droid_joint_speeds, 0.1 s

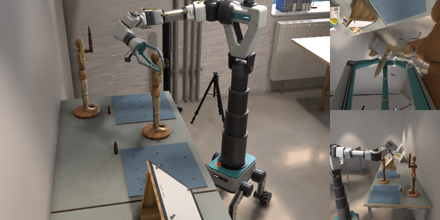R joints 80 48 -68 84 135 -62 -147, 666 -62 401, 9 91 -39, -100 10 0, 12, tips 0 -24 200, 6 3 200, -6 4 200. Torso joints 489. Base. Camera 1920 975 1050, -69 -56 -47, -63 78 0

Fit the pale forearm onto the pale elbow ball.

[-0.01, 0.00, 0.01, -0.01, 0.00, -0.01, -0.01, 1.00, 0.000, 0.000, 0.000, 0.000, 0.000, 0.000, 0.000, 0.000, 0.000, 0.000, 0.000, 0.000, 0.00]
